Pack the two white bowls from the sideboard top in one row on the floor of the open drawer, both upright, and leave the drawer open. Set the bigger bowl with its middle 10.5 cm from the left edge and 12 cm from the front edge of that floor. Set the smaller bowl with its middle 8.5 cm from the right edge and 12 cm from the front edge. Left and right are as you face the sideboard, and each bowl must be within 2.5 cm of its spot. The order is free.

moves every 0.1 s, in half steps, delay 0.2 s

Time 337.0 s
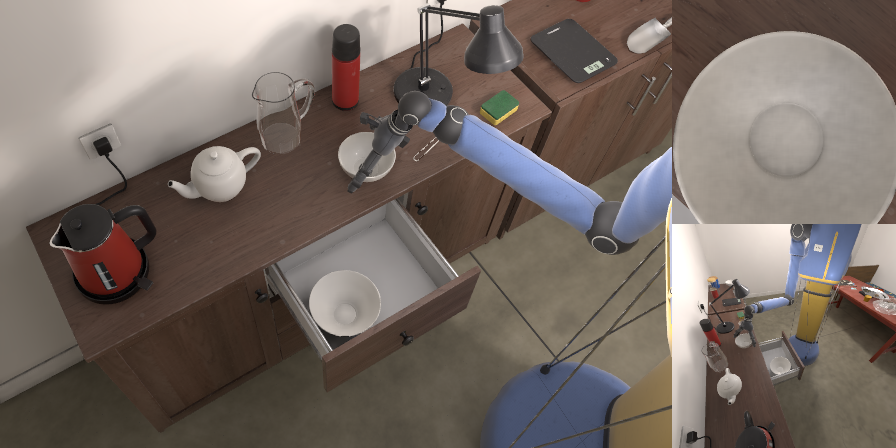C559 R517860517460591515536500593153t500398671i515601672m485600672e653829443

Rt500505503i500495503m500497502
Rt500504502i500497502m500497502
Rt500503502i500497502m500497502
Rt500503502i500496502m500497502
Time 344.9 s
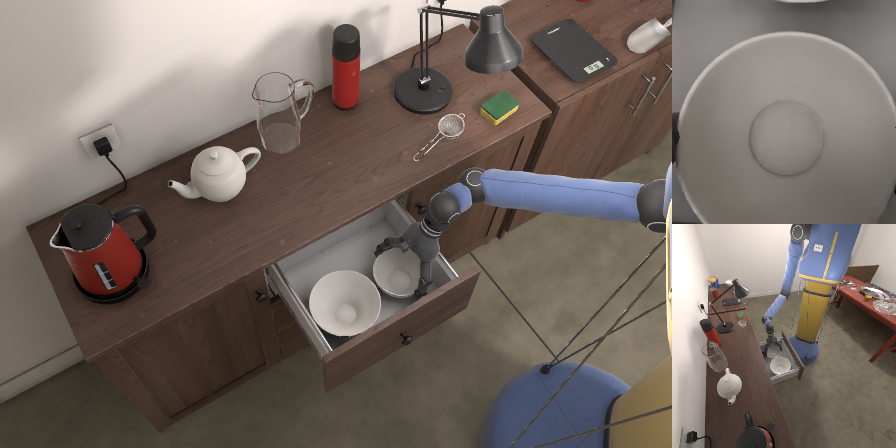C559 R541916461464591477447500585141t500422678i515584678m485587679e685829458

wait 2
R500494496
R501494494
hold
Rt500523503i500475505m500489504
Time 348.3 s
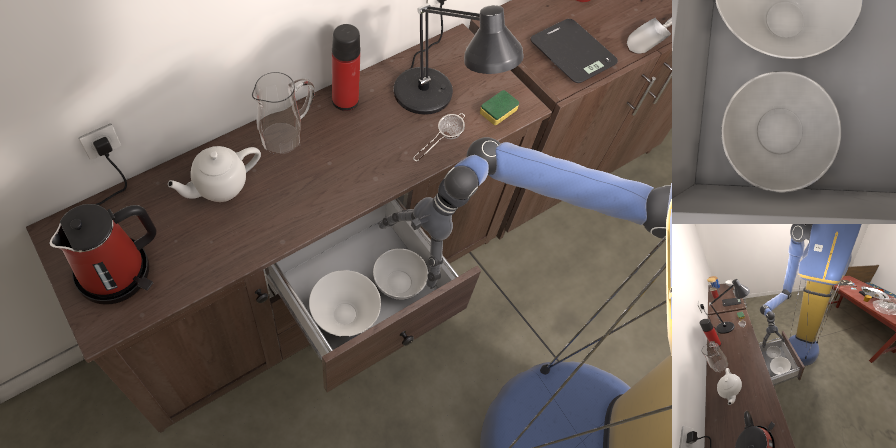C559 R544883461459589481447494585153t500400672i515599673m485599673e687830454

R507402486510500516500
R504412487508500515500
R503428488507500512500
R503444490506498510500
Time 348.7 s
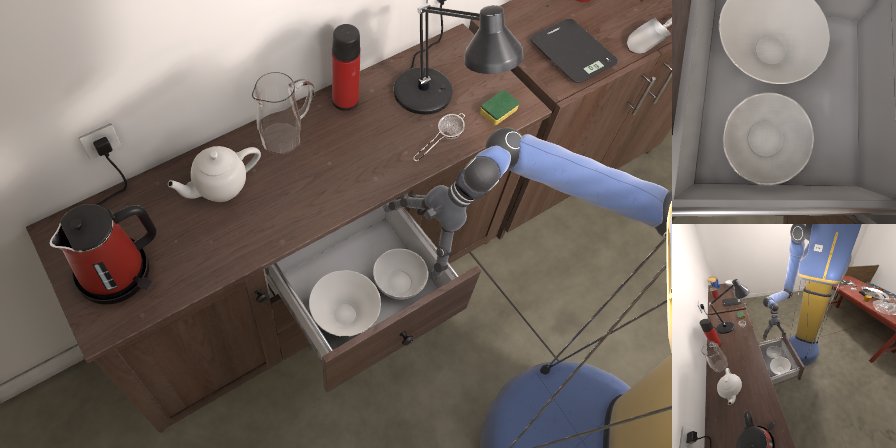C559 R546863458449585488449482584153t500400672i515599673m485599673e693830451

R504464493504498506500
R503482495
R502494496501500503500
hold
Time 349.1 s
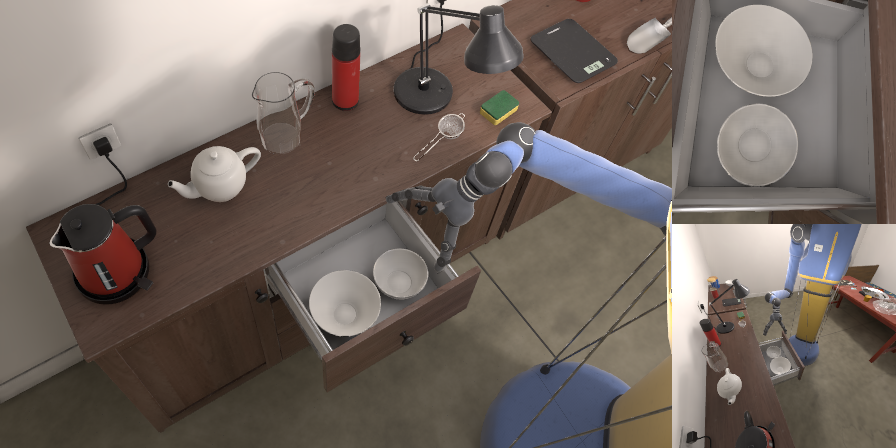C559 R546853457444583491450476583153t500400672i515599673m485599673e696830451

hold
hold
hold
hold
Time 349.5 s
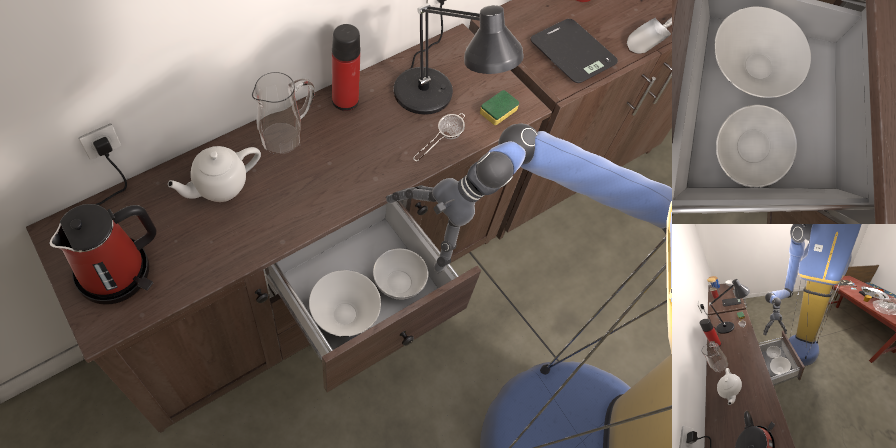C559 R546853457444582491450475583153t500400672i515599673m485599673e697830450

hold
hold
hold
hold
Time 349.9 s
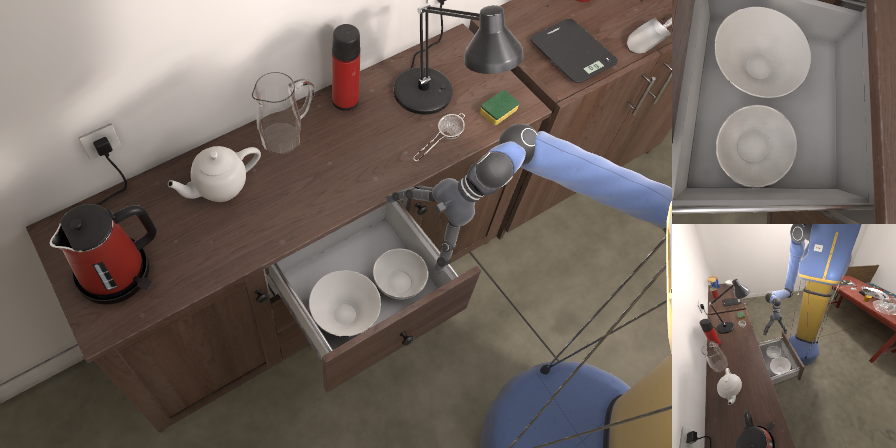C559 R546853457444582491450475583153t500400672i515599673m485599673e697830450

hold
hold
hold
hold
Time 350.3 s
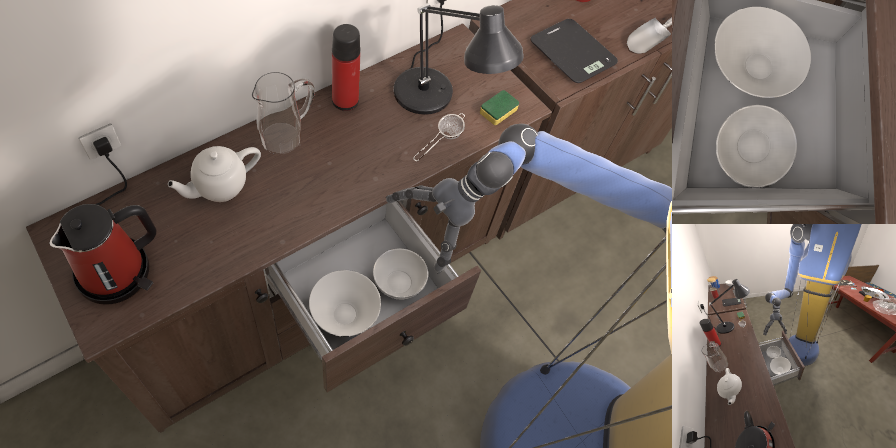C559 R546853457444582491450475583153t500400672i515599673m485599673e697830450

done
